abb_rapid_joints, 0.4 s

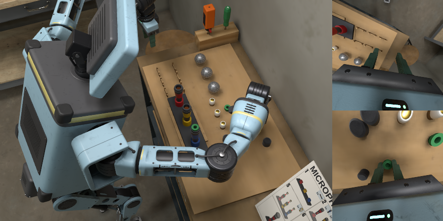R joints 112 38 -89 75 87 -88 42, 607 -271 41, 0 -1 -100, 9 100 -1, 25. L joints 149 46 -105 118 -66 88 -113, 421 198 209, 0 0 -100, 1 100 0, 50. Torso joints 405. Base. Camera 23 -818 1291, 22 52 -83, 88 -48 -6
T_ROB_R: MoveAbsJ [112.0,37.6,-88.5,74.8,86.5,-88.0,42.4], vmax, fine, tool0;
T_ROB_R: g_MoveTo 25.0;
T_ROB_L: MoveAbsJ [149.4,46.3,-105.1,117.6,-66.4,88.1,-112.8], vmax, fine, tool0;
T_ROB_L: g_MoveTo 49.9;
Set_torso [404.9];
Set_base [0.0,0.0,0.0];

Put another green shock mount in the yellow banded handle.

T_ROB_R: MoveAbsJ [116.7,37.8,-88.0,75.1,89.2,-92.2,42.6], vmax, fine, tool0;
T_ROB_R: g_MoveTo 0.1;
T_ROB_L: MoveAbsJ [149.5,46.3,-105.0,117.6,-66.3,88.2,-112.8], vmax, fine, tool0;
Set_base [-0.1,0.1,0.0];
